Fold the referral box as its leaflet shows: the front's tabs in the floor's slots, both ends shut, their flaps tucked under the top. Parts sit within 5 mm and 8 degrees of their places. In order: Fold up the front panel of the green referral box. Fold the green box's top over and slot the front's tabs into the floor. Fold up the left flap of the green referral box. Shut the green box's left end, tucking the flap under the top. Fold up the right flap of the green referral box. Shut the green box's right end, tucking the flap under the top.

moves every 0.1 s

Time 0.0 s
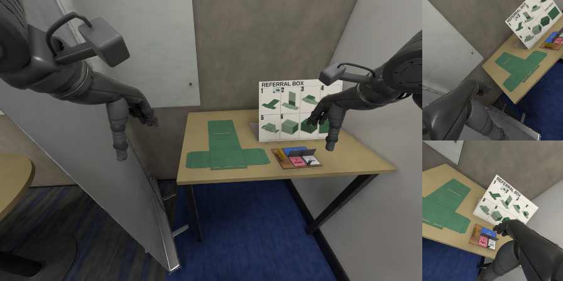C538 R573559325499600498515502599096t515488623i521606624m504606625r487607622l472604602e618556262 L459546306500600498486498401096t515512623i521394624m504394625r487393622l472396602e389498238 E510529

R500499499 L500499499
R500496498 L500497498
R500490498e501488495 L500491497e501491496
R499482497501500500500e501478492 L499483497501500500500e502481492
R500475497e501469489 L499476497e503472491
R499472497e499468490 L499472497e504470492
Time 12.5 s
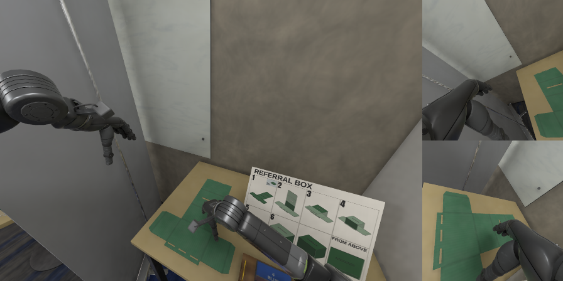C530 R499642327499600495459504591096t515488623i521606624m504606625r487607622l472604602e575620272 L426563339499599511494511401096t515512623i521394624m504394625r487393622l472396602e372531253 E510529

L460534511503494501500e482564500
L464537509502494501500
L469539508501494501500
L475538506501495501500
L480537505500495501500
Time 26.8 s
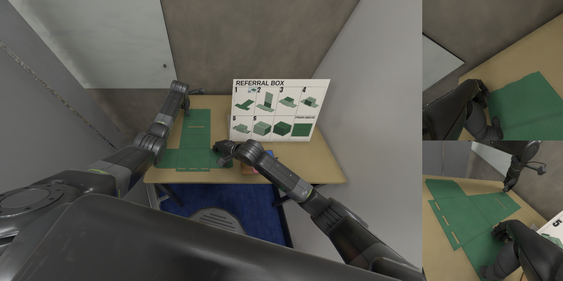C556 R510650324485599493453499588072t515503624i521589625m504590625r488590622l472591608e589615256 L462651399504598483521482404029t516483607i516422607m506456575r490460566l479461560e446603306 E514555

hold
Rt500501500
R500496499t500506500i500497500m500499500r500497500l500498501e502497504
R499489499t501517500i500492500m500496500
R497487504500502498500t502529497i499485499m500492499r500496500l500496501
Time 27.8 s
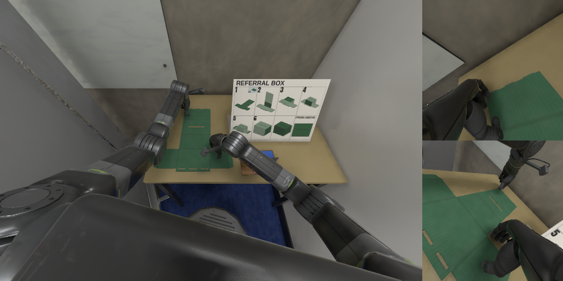C556 R505649331497600495465504594055t515512625i521583625m504583625r488584622l473586609e578614264 L462651399504598483521482404029t516483607i516422607m506456575r490460566l479461560e447603306 E514555

R498508502
R501509499
R500506497500499500500
R501504495500497500500
R501504494500495500500
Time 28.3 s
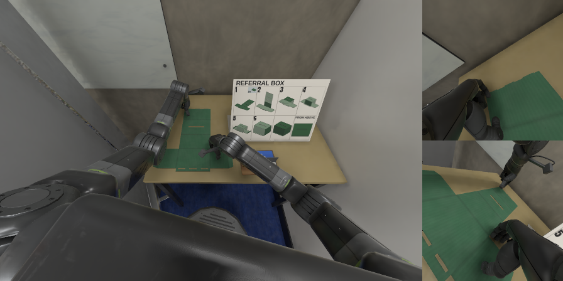C556 R504651332498600495464504593056t515512624i521583625m504583625r488584622l473586609e576614265 L462651399504598483521482404029t516483607i516422607m506456575r490460566l479461560e446603306 E514555

R502503495500493500500
R502503497500492500500i501499500
R502503497500491500500t499497500
R502503498500491500500t498497500m500500501
R502503499500491500500t497497500i501500501
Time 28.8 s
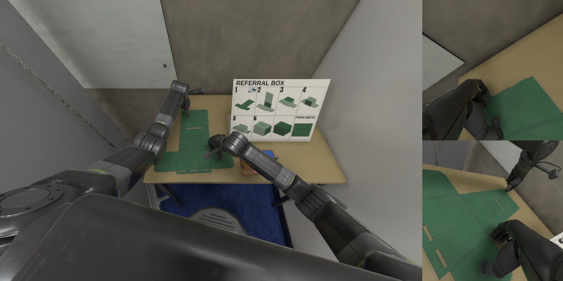C556 R505651331499600495453504588056t517511624i521582625m504582625r488584622l473586609e579612265 L462651399504598483521483404029t516483607i516422607m506456575r490460566l479461560e446603306 E514555

R502503499500492500500t496498500m500501501
R502503498500493500500
R501500498t497495500i501505500m500506501r500503500l500501500 L500499499
R500494499499497500500i501506500m500507501
R502490495499500503500t498493500i501508500m500510501r500505500l501502500
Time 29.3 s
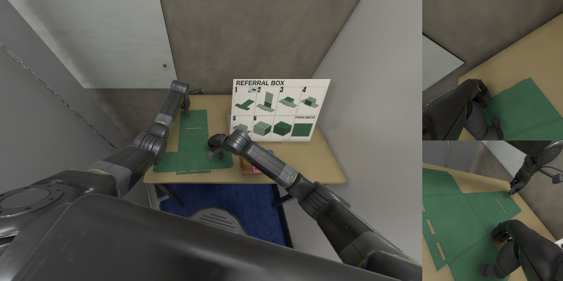C556 R505650331499600494446504584066t514506624i522587626m504587626r488586622l472587609e581611266 L462651399504598483521482404029t516483607i516422607m506456575r490460566l479461560e446603306 E514555

R508490486499504508500t500497500i500504500m500507500
R513496479498507511500t501499500m500502499r500503500l500502500
R514502478498506510500r500502500l500503499
R510504485498504507500t501500500l499503499
Rt501500500m500499500
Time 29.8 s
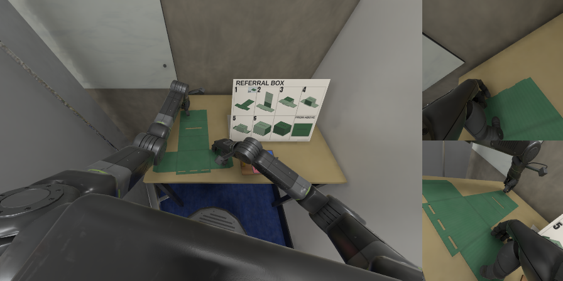C556 R509650324485599492453500588071t514504624i521590626m504590625r487590622l473589609e588614258 L462651399504598483521483404029t516483607i516422607m506456575r490460566l479461560e446603306 E514555

R501500498500501501500
hold
hold
R500491499t500503500i500499500m500497500r500498500l500501500
R499485500500500499500t500504500i499500500m500499500r500495500l500499500
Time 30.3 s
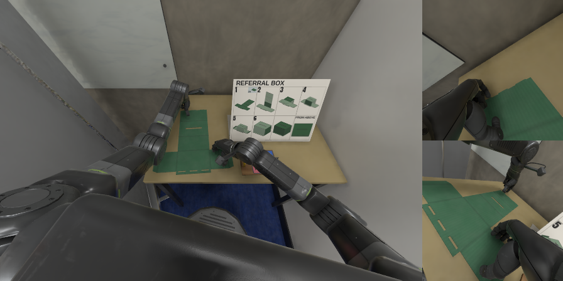C556 R509648324485599493453499588069t515505624i521589626m504588625r488589622l473589609e588614257 L462651399504598483521482404029t516483607i516422607m506456575r490460566l479461560e446603306 E514555

R494488508501502496500t501518500i499493500m500495500
R488499515501504493500t500503500i500497500m500496500l500497500e480496521
R484505519501505490500t500501500m500495500r500497500
R485506519501504490500t500500499i500500499m500499500r500498500
R489507511501503493500t500499500i500497500m500499500
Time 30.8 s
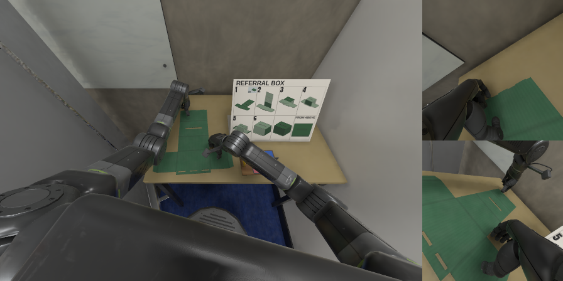C556 R504648331497600494458504591057t515513624i521585625m504584625r488584622l473586609e580612265 L462651399504598483521482404029t516483607i516422607m506456575r490460566l479461560e446603306 E514555

R495509503t500499500i500497500
R500508498
R502507498
R503505496500498500500
R504505494500496500500
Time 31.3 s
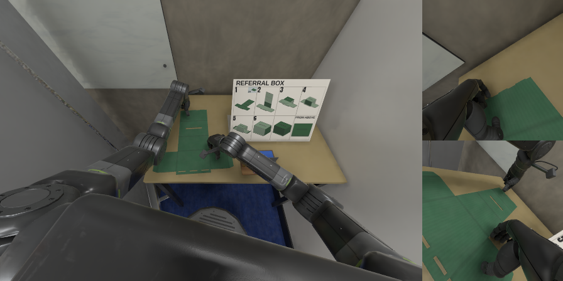C556 R503651332498600496458503591058t515511624i521584625m504583625r488584622l473586609e577613266 L462651399504598483521483404029t516483607i516422607m506456575r490460566l479461560e446603306 E514555

R505504495499495499500
R504504497499494499500i500498500
R504504499499493499500i500496500
R504503499499492499500
R504503498499493499500i500495500
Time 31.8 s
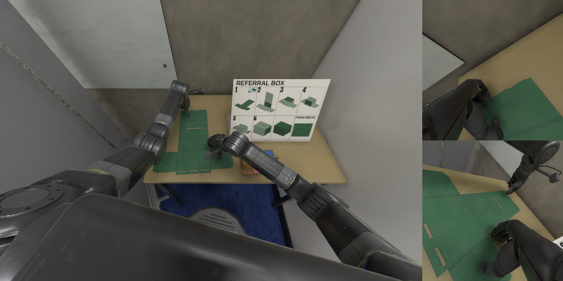C556 R504651332498600496449503586059t516511624i521586625m504583625r488584622l473586609e580612266 L462651399504598483521482404029t516483607i516422607m506456575r490460566l479461560e446603306 E514555

R504502498499494499500t498496500i500498500m500503500r500503500l500503500
R503497498t499495500
R504491497498499500500t499495500r500503500
R508490489498503505500t500496500i500501500m500503500r500504500l500502499
R512493481498506510500t500498500i500504500r500503500
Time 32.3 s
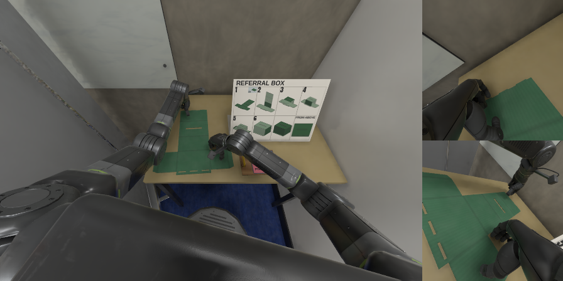C556 R506648329495600494448503585066t515505625i521585625m504587625r487588622l473589609e583611265 L462651399504598483521482404029t516483607i516422607m506456575r490460566l479461560e446603305 E514555

R514501478498507511500t500498500i500505500m500503500r500503500l500503499
R512505482498506508500l500501500
R507504490499503505500
Rl500501500
Rl500501500
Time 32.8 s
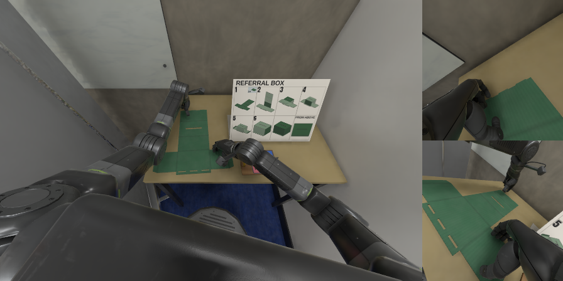C556 R509650324485599493453499588070t515504625i521589625m504589625r487590622l472591608e589614257 L462651399504598483521482404029t516483607i516422607m506456575r490460566l479461560e446603306 E514555

hold
R500499499
L497497487500499500500e491509492
L492494467501496500500e480525475
L486493448501494501500e473536460
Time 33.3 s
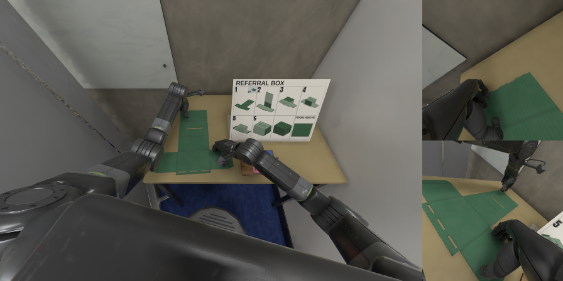C556 R509650323485599492453499588070t515504625i521589625m504589625r487590622l472592608e589614256 L460650391505599484524483404029t516483607i516422607m506456575r490460566l479461560e443607302 E514555

L481492439501493501500
L478492438500493501500
L478494439500492500500
L479497441500492500500
L480501441500493500500
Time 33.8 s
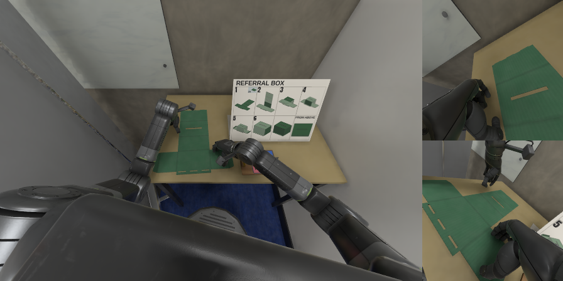C556 R510650324485599493453499588070t515504625i521589625m504589625r487590622l472592608e589614257 L451648363506599487536485408029t516483607i516422607m506456575r490460566l479461560e432622279 E514555

L480503440500493501500
L479506438500493501500
L479508437500492501500
L480511435500492501500e481504435
L485512445500494501500
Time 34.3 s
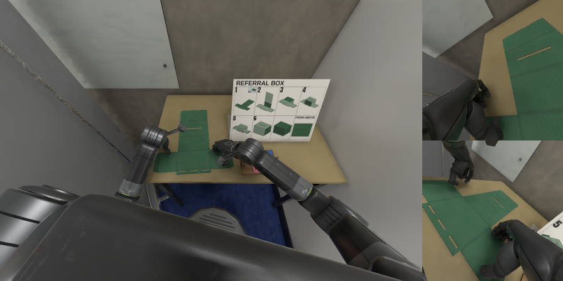C556 R510650324485599493453499588070t515504625i521589625m504589625r487590622l472592608e589614257 L442652334506599489547487413029t516483607i516422607m506456575r490460566l479461560e423628252 E514555

L491513466
L498512485500499500500
L501509494
L502506493
L502502489
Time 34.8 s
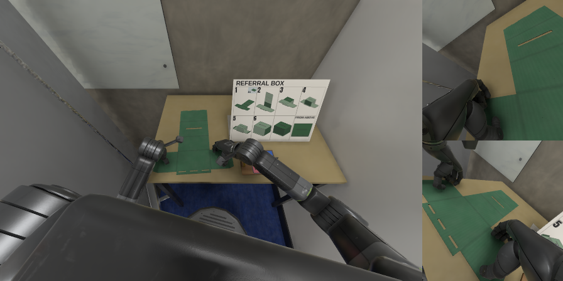C556 R510650324485599493453499588070t515504625i521589625m504589625r487590622l472592608e589614257 L441656326507599489548487413029t516483607i516422607m506456575r490460566l479461560e421627240 E514555

L502500485
L503499482
L504500482
L504500483
L503500487
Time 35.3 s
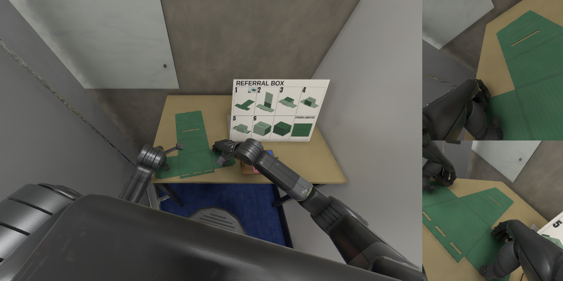C556 R510650324485599493453499588070t515504625i521589625m504589625r487590622l472592608e589614257 L442656318507599489548487413029t516483607i516422607m506456575r490460566l479461560e421626232 E514555

L502500492
Li500501500
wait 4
L500500501i499500501
hold
L500501501
hold
hold
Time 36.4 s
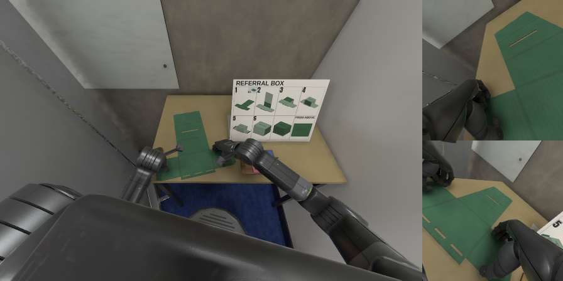C556 R510650324485599493453499588070t515504625i521589625m504589625r487590622l472592608e589614257 L443657317506599489548487413028t516483607i516424607m506456575r490460566l479461560e421626231 E514555

L500497502i499498501
L500492504
L502485512
L506479522i500500499
L516475539
